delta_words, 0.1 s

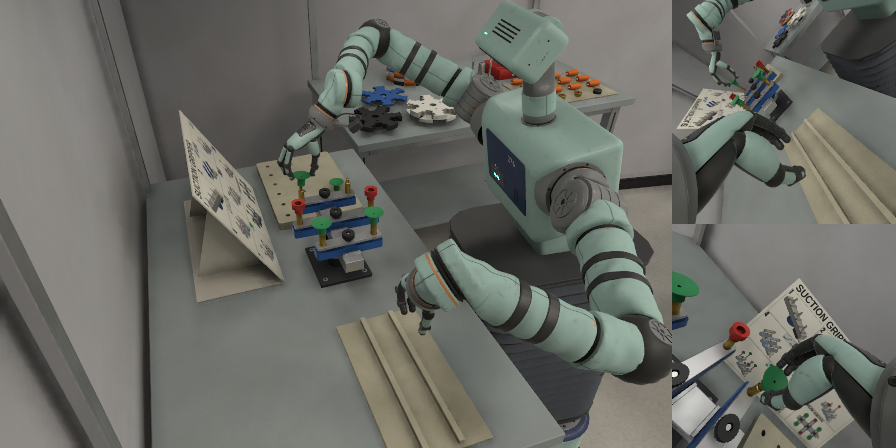R -95 567 981, -7 100 -4, -93 -8 -37, 34, tips 14 13 105, 18 60 105, 3 59 104. L 110 611 584, -1 100 0, 31 0 -95, 36, tips 13 -15 104, 18 -64 105, 3 -63 105. Base. Camera 750, -2 58 81, 100 3 0

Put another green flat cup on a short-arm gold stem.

R left 1 near 1 tipright 1 close 15t500504500i500497500m500498500 L right 0 open 1t500500500
